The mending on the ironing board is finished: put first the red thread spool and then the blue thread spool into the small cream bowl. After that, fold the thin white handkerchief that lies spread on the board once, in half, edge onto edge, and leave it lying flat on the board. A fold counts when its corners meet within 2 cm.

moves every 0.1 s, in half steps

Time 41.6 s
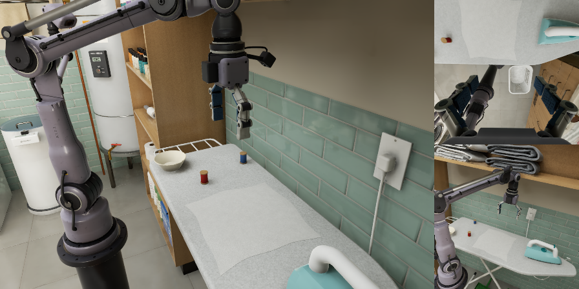C526 R503559391500600500540500408106

R500500500500500500460
R494514510500500500460
R489534526500500500460
R481552541500500500476
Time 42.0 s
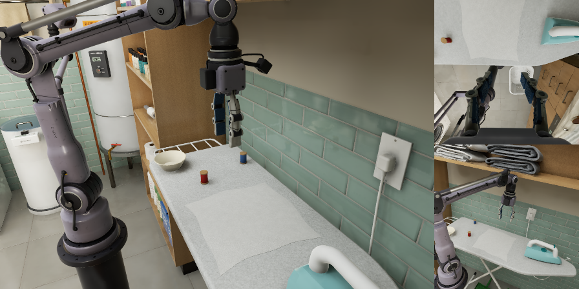C526 R501564395500600500540500408059

R475564549
R474572554
R473576557
R472576559
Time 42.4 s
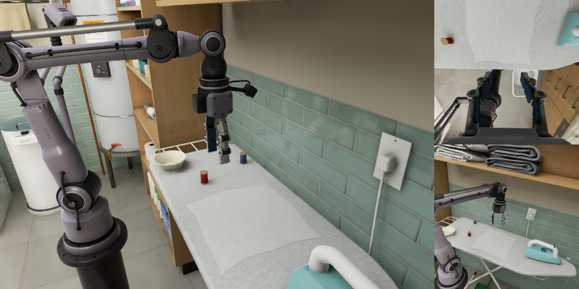C526 R495580407500600499540499408058

R470576560
R472572564
R477566570
R481558577
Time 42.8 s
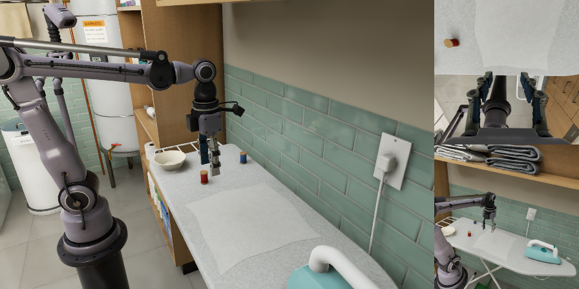C526 R489595422500600499540499408058

R483550585
R486542590
R488538591
R489536593
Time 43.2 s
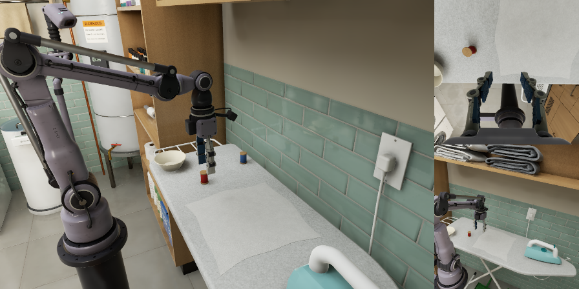C526 R486605442500600499539499408058

R489536593503498501500
R490536590
R491534588
R492528576
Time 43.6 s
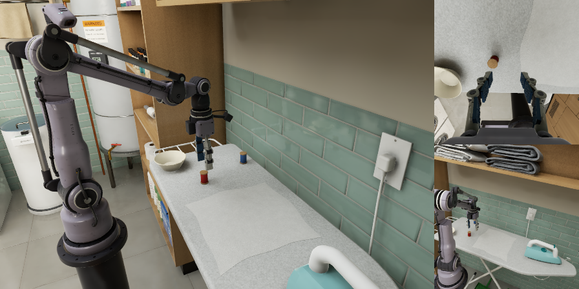C526 R484613462500600500540500408058

R493522562
R496516540
hold
hold
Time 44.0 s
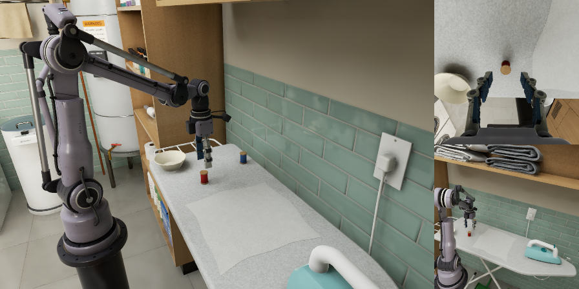C526 R483616469500600500540500408058

hold
hold
R499530503
R497560504
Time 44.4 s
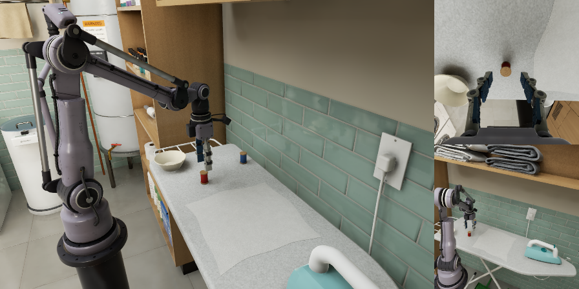C526 R483620469500600500540500408058

R497564504
R498552501
R500528500
R500508500
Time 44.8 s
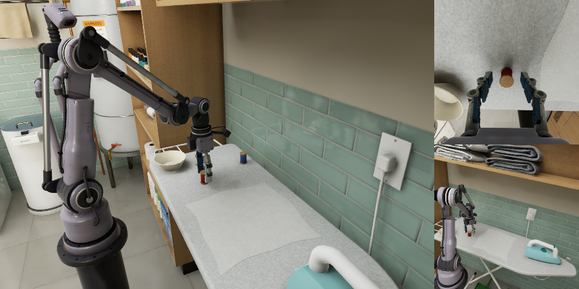C526 R483629469500600500540500408058

hold
hold
R500500500500500500460
R500500500500500500460
R500500500500500500460
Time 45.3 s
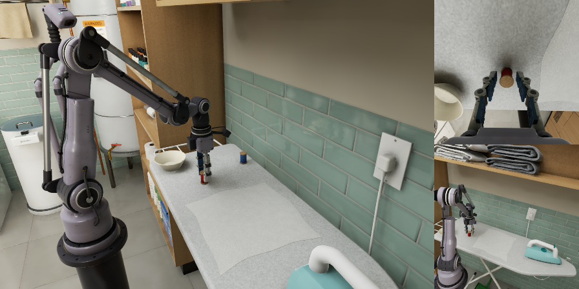C526 R483629469500600500540500408029

R500500500500500500460
hold
hold
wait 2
R500472500
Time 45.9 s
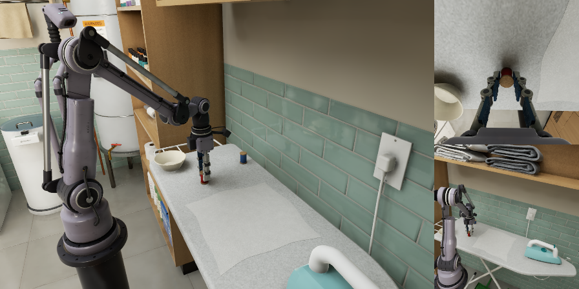C526 R483628469500600500540500408026

R499444503
R489428510
R478424523
R457446544
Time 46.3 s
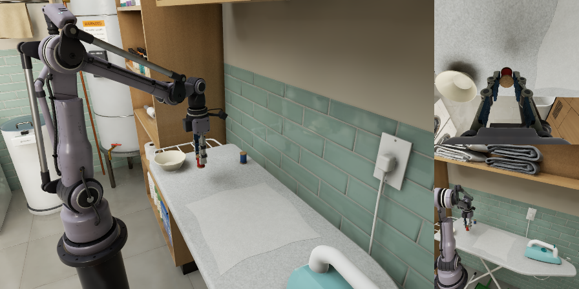C526 R479613473500600500540500408026

R441476564
R432496573
R433504575
R435508571
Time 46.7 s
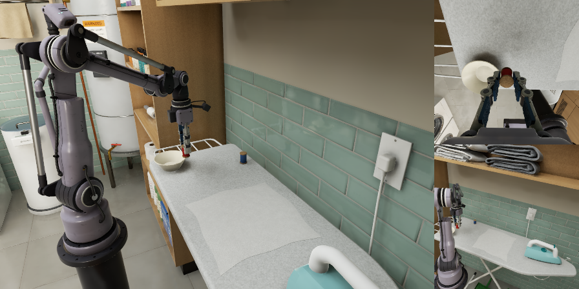C526 R465612489501600500540500408026

R440508567
R448506556
R459504543
R479502524
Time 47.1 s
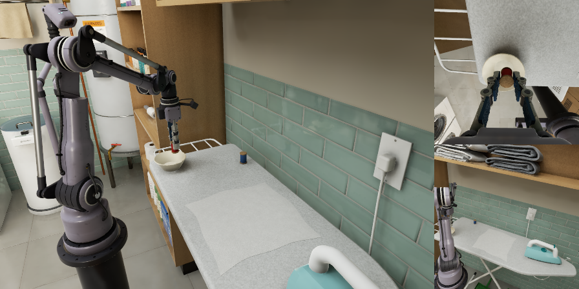C526 R455614500500600500540500408026

hold
R500500500
hold
R500504500
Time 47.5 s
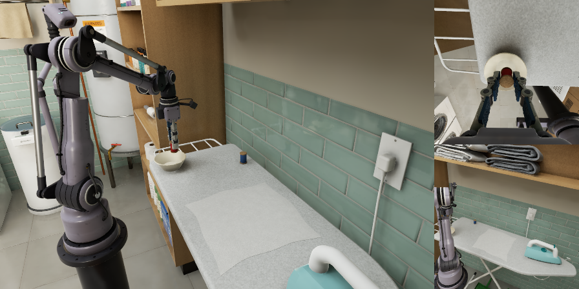C526 R454614500500600500540500408026

R498520501
R495538503
R495548503
R498550501
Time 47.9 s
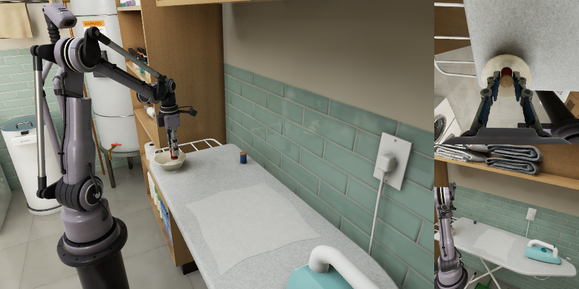C526 R454622500500600500540500408026

R500540500
R500528500
R500516500
hold
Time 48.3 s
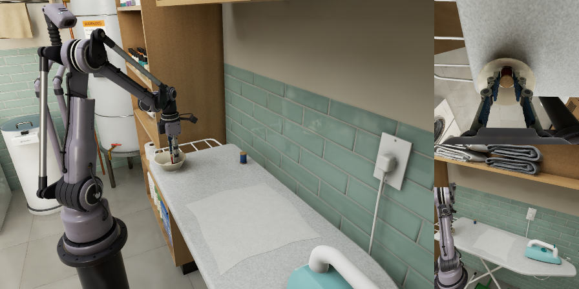C526 R454628500500600500540500408026

hold
R500500500500500500516
hold
hold
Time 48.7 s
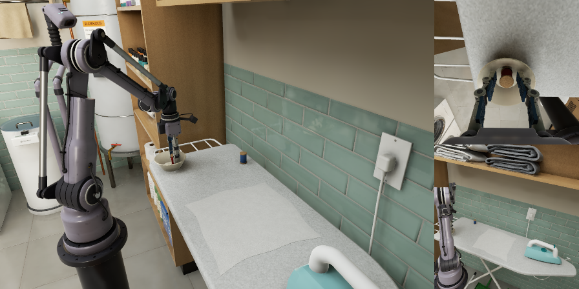C526 R454628500500600500540500408042

hold
hold
hold
R500472500
R503442501
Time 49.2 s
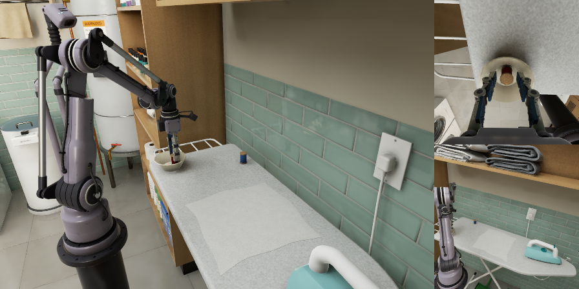C526 R454623501500600500540500408042

R518428500
R538428499
R565452500
R589484504
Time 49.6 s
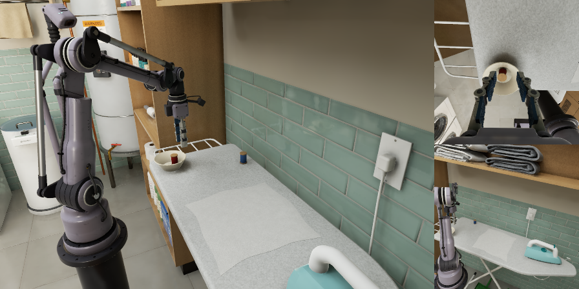C526 R462612501500600500540500409042

R603502504
R604508501
R602510502
R602512502
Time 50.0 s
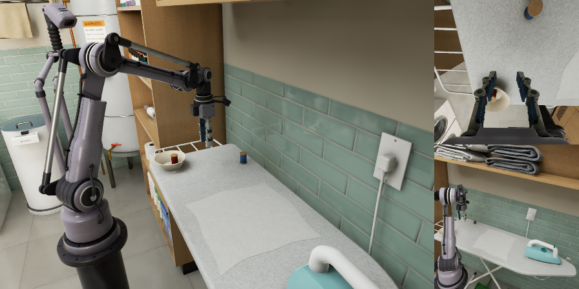C526 R487613501499600500540500409042

R603512504
R600510503
R596510503
R591508503
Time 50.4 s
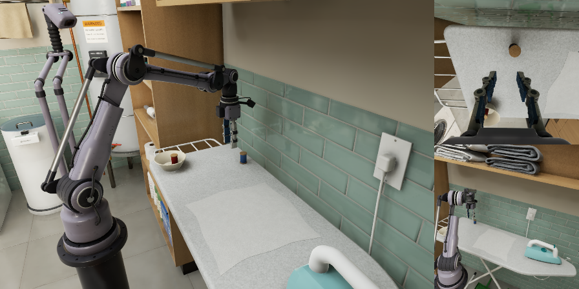C526 R509616502499600500540500409042

R575508502
R557506502
R532504501
hold
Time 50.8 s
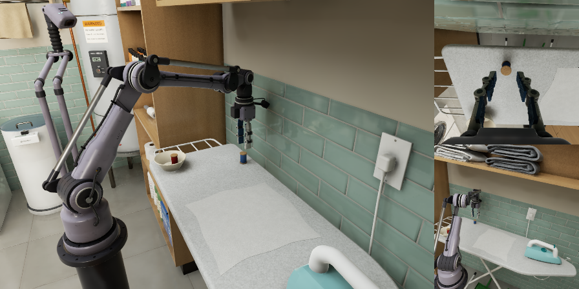C526 R519617502500600500540500409042

R500500500
hold
R500504500500500500516
R498528501
R496554502
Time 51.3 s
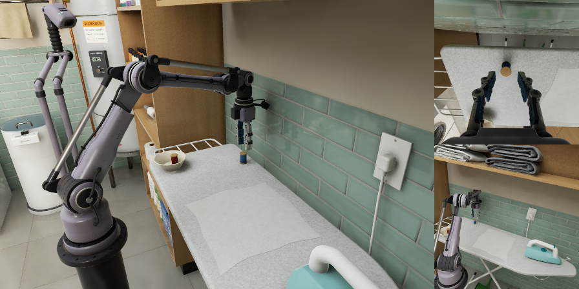C526 R519619502500600500540500408055

R496560502
R498550501
R500528500
hold
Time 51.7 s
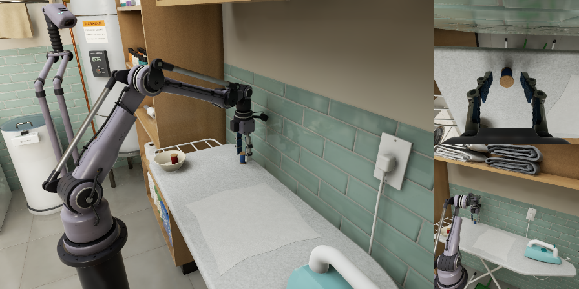C526 R518630502500600500540500408058

hold
hold
R500500500500500500460
R500500500500500500460
R500500500500500500460
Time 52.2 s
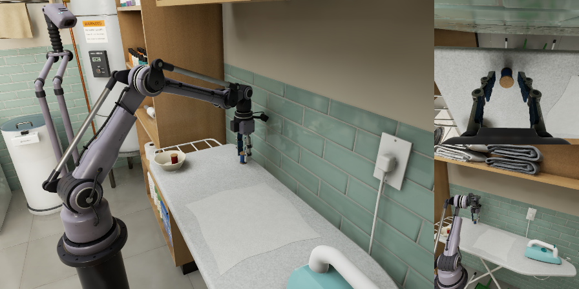C526 R519630502500600500540500408036

R500500500500500500460
R500500500500500500474
hold
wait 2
R500474500
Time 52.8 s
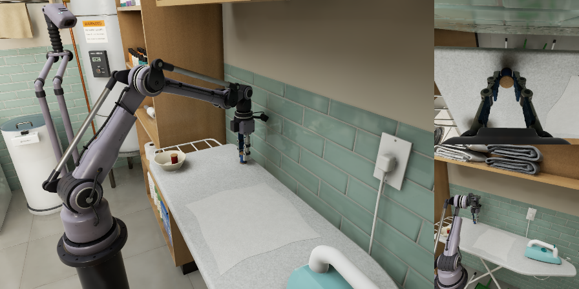C526 R519630502500600500540500408026

R498444501
R487428500
R470424498
R444444495
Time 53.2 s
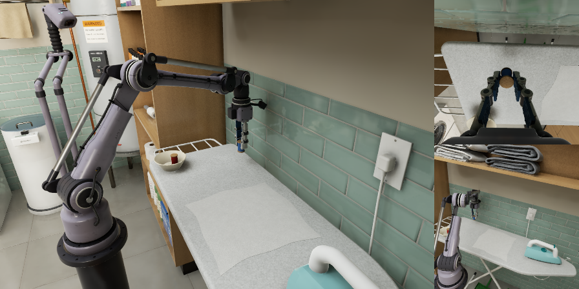C526 R515615502500600500540500408026

R419472495
R404492493
R400502493
R400504493
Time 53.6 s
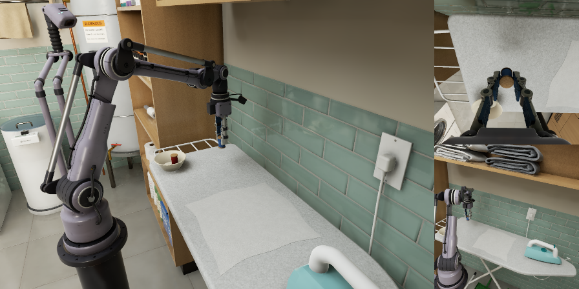C526 R499612501501600500540500408026

R402504494
R402506494
R402506492
R402504492
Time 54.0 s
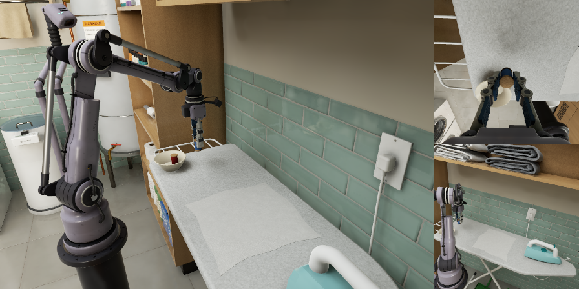C526 R474613499501600500540500408026

R402504494
R407504494
R414504495
R427504494
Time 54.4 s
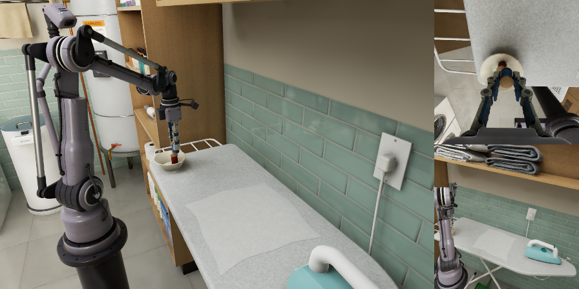C526 R454614498501600500540500408026

R444502495
R470502498
R491500500
hold
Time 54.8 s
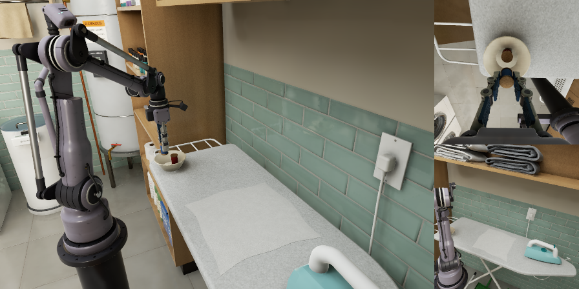C526 R446614497500600500540500408026

hold
R503522501
R503542501
R503550501
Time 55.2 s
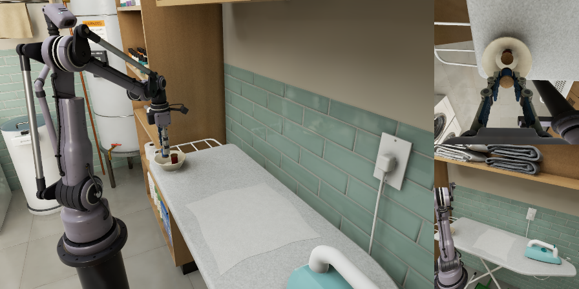C526 R446619497500600500540500408026

R500548500
R500540500
R500528500
R500514500
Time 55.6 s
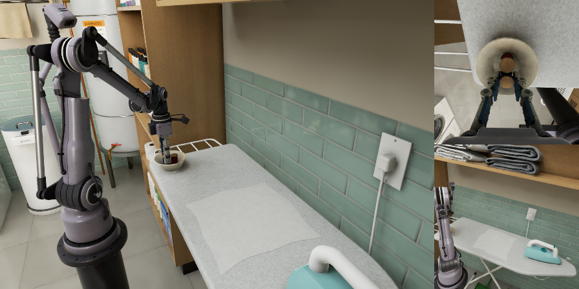C526 R446627497500600500540500408026

hold
R500502500
hold
R500502500500500500516
hold
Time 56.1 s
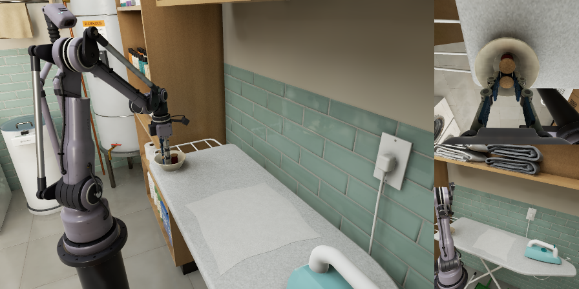C526 R446628497500600500540500408032

hold
hold
hold
hold
R500470500500516500500
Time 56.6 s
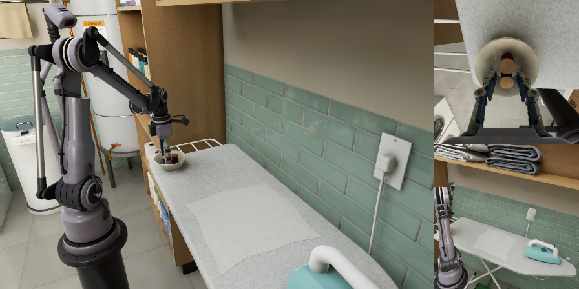C526 R446627497500600500539500408042

R504438498500534500500
R520428483500548500500
R541434466500556500500
R559460449500558500500
